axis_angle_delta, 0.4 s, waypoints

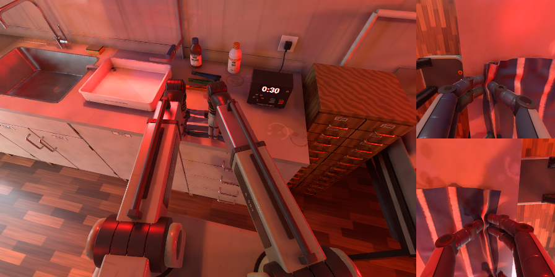R 540 97 918, -3 0 -100, -100 -1 3, 6, tips 0 -12 145, 12 11 146, -12 11 146. L 522 241 919, -3 0 -100, 100 -7 -3, 5, tips 0 11 145, 12 -10 146, -12 -10 146. Camera 31 16 1615, 56 12 -82, 21 -98 0

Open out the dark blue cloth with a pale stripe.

right position: -0.8 0.1 0.1; gripper: 2.2; thumb: 0.0 -0.8 0.0; index: 0.0 0.7 0.0; middle: 0.0 0.6 0.0
left position: -0.6 0.0 0.1; gripper: 1.9; thumb: 0.0 0.7 0.0; index: 0.0 -0.7 0.0; middle: 0.0 -0.7 0.0
